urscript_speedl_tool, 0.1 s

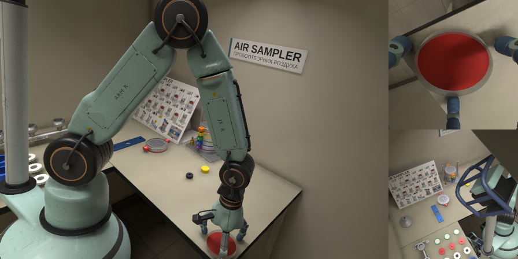R 138 570 459, 0 100 0, 15 0 99, 102, tips 0 -59 147, 51 29 147, -51 30 147. Base. Camera 586, 4 43 90, 99 -10 0

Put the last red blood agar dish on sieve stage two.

speedl(in_tool([0.000, 0.000, 0.000, 0.00, 0.00, 0.00]), a=5)
rq_move(75)
set_thumb([0.000, 0.028, 0.000])
set_index([-0.020, -0.013, 0.001])
set_middle([0.021, -0.016, 0.000])
set_base([0.000, 0.000, 0.00])
